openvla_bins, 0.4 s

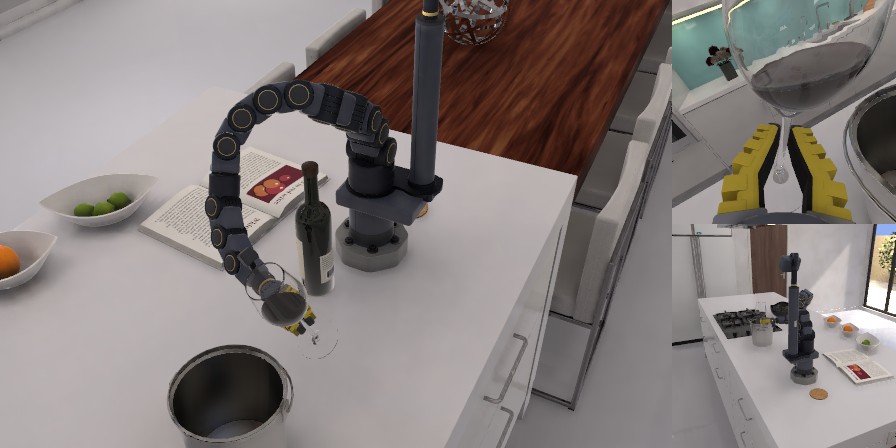R -58 158 1185, 63 52 -58, -71 69 -16, 3. Camera 1088, -3 -78 -62

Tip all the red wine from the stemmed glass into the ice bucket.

126 127 127 128 129 129 1
